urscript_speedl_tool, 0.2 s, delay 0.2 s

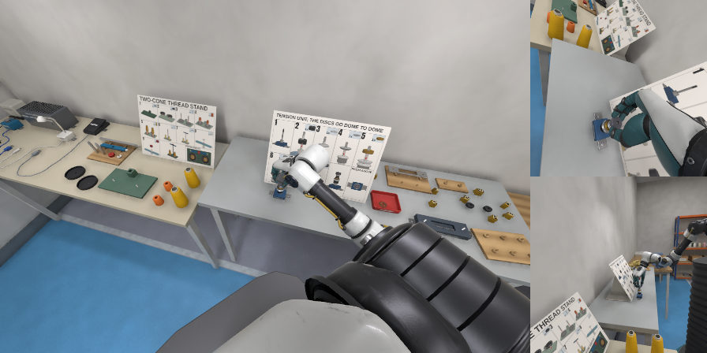R 60 597 471, 0 100 0, -60 0 80, 17, tips 16 31 124, 24 62 125, 6 64 125, -10 43 56, -22 42 51. Base. Head -32 50. Camera 688, 0 77 64, 100 0 0

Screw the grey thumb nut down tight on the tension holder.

speedl(in_tool([0.003, 0.000, -0.005, -0.05, 0.00, 0.65]), a=5)
rq_move(249)
set_thumb([0.000, 0.000, 0.000])
set_index([0.000, 0.000, 0.000])
set_middle([0.000, 0.000, 0.000])
set_ring([0.000, 0.000, 0.000])
set_little([0.000, 0.000, 0.000])
set_base([0.000, 0.000, 0.00])
set_head([0.00, 0.00])
